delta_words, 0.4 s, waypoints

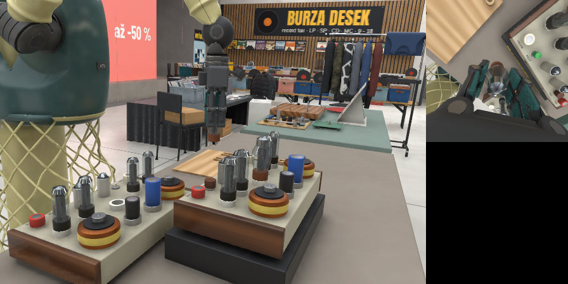R 12 172 934, 0 100 1, 14 1 -99, 43. Base. Camera 409, 1 25 97, 100 -4 0

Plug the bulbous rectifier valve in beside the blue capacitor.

R left 100 up 17 near 111 cw 15 close 9 B500500500
